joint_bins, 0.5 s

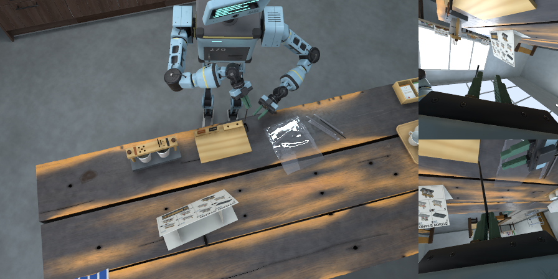R joints 103 9 -73 105 53 -81 54, 491 110 1133, 55 43 -71, -62 79 0, 5. L joints 17 54 -30 121 -19 2 64, 454 183 956, 73 -69 -4, 69 73 -3, 26. Torso joints 470. Base. Camera 1390 -88 2741, -40 0 -92, -1 100 0

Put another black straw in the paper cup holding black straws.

125 175 132 164 119 95 169 1 92 167 158 142 161 92 161 60 129 128 128 128
